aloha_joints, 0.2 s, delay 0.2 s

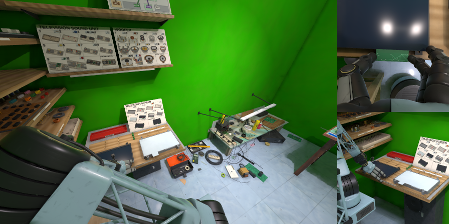R joints -71 40 -38 129 -5 -6 141, 591 303 38, 53 -2 -85, -2 -100 1, 83, tips 0 -56 176, 30 94 176, 0 51 178, -30 97 176. Torso joints 506. Base. Camera 22 168 839, 77 -34 -54, -40 -91 0
[-1.244, 0.705, -0.665, 2.250, -0.086, -0.104, 2.462, 0.55, 0.000, -0.056, 0.176, 0.030, 0.094, 0.176, 0.000, 0.051, 0.178, -0.030, 0.097, 0.176, 0.506, 0.000, 0.000, 0.000]

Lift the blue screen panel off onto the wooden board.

[-1.238, 0.703, -0.660, 2.250, -0.087, -0.104, 2.462, 0.57, 0.000, -0.058, 0.176, 0.030, 0.094, 0.176, 0.000, 0.052, 0.178, -0.030, 0.098, 0.175, 0.506, 0.000, 0.000, 0.000]
